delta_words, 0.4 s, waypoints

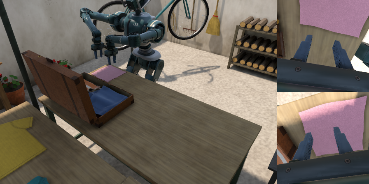R -374 860 1839, -2 100 -3, 68 4 73, 45. L -244 862 1718, -2 100 -2, 68 3 74, 45. Base. Camera 1013, -1 56 83, 100 2 0

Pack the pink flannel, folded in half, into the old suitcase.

R right 13 down 4 away 24 tipaway 2 tipright 1 L right 9 down 4 away 24 tipaway 1 tipright 1 open 2 B500500500
